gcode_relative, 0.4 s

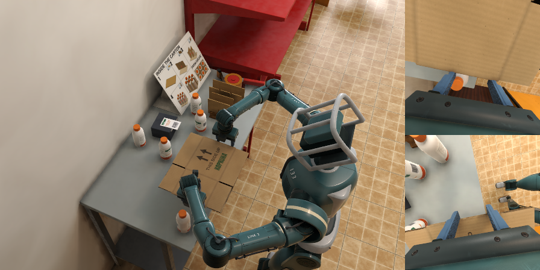R 458 -157 1058, 0 -15 -99, -100 4 0, 61. L 472 195 1037, 0 -10 -99, -100 4 0, 71. Base. Camera 132 860 2432, 25 -58 -78, -92 -39 -1

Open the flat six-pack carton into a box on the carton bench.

T1 G91 G1 X2.3 Y-38.3 Z-1.0 A0.0 B0.0 C0.0 S60.7
T2 G91 G1 X0.9 Y-38.4 Z-0.7 A0.0 B0.0 C0.0 S71.4
